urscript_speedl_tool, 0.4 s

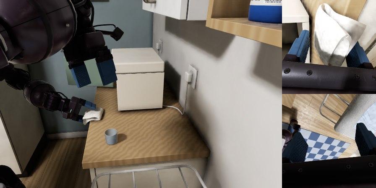R -111 172 435, 25 95 -18, 76 -31 -57, 94. L -241 480 780, 90 42 11, -42 91 -5, 70. Camera 1292, 0 44 90, 100 0 0

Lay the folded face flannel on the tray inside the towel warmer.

speedl(in_tool([0.000, 0.000, 0.000, 0.00, 0.00, 0.00]), a=5) # right
rq_move(1) # right
speedl(in_tool([0.002, -0.015, -0.016, -0.16, 0.00, 0.00]), a=5) # left
rq_move(168) # left
